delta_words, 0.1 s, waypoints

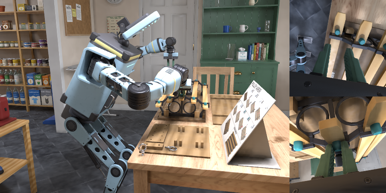R 208 337 1456, 15 71 69, -98 0 22, 14. L 204 264 2068, 0 100 0, 98 0 -22, 26. Base. Camera 1250, 0 23 97, 100 2 0

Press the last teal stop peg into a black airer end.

R down 3 near 2 tipaway 0 close 14 L right 0 B500500499
